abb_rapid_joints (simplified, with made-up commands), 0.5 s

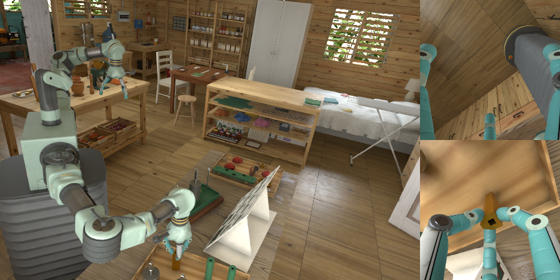R joints 86 79 -92 110 -125 103 104, 393 -456 88, 0 -1 -100, 25 97 -1, 18, tips 0 -17 146, 16 9 147, -14 8 146. L joints -2 122 27 100 -102 133 -90, 329 438 414, 0 0 -100, 44 -90 0, 142, tips 0 82 147, 71 -41 147, -71 -41 147. Torso joints 429. Base. Camera 108 -1144 910, 42 80 -43, 90 -42 10
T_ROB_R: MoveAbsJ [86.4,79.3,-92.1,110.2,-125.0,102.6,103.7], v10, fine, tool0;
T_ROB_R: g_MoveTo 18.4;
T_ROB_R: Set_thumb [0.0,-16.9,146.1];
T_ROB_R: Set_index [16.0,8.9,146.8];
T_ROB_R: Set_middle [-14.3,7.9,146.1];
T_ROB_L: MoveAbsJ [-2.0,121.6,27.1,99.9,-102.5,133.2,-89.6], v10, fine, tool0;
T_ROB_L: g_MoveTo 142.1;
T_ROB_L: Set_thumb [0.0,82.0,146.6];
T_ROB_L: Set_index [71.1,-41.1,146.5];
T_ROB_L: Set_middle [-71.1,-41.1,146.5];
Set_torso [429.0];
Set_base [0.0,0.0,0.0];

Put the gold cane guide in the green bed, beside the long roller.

T_ROB_R: MoveAbsJ [97.4,68.2,-90.9,111.0,-124.5,116.5,113.0], v200, fine, tool0;
T_ROB_R: g_MoveTo 2.8;
T_ROB_R: Set_thumb [0.0,-1.8,138.0];
T_ROB_R: Set_index [-6.1,-3.1,133.8];
T_ROB_R: Set_middle [5.7,-2.1,134.1];
T_ROB_L: MoveAbsJ [-2.0,121.8,27.0,99.6,-102.4,133.3,-89.9], v10, fine, tool0;
Set_torso [427.7];
Set_base [-0.1,-0.1,0.0];
